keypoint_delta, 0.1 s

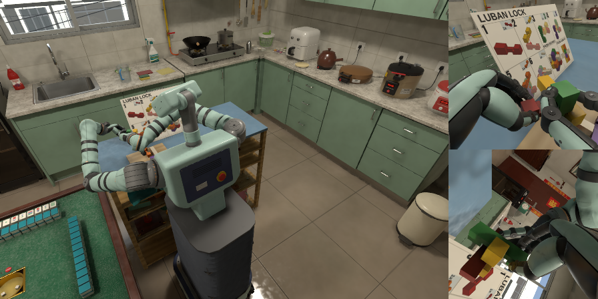R -523 737 1083, -10 22 97, -99 -6 -9, 15, tips 12 24 104, 19 51 106, 2 52 106. L -559 773 1113, 65 76 5, 9 -1 -100, 16, tips 14 -24 104, 20 -51 105, 4 -52 105. Base. Camera 927, -1 62 78, 100 1 0

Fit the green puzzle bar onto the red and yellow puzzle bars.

R499501502487499498516500501t504535483i497477489m502488494 L500500500499500514501500486t505468485i497522489m499510496 B500500500
